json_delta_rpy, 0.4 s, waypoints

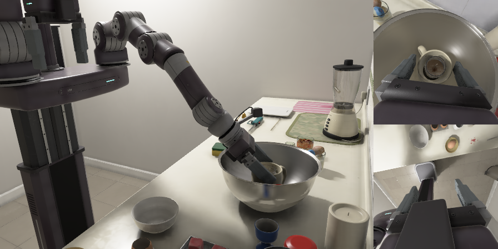R 339 -247 412, 0 0 -100, 0 -100 0, 94. L 701 50 96, 66 22 -72, 32 -95 0, 94. Camera 875 -653 457, -49 82 -31, 87 50 -5

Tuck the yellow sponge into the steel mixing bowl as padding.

{"right": {"position": {"x": 0.1, "y": -0.1, "z": 0.0}, "rotation": {"roll": 0.0, "pitch": -0.1, "yaw": 0.0}}, "left": {"position": {"x": -20.6, "y": 9.3, "z": 65.5}, "rotation": {"roll": -0.5, "pitch": 0.1, "yaw": 0.0}}}
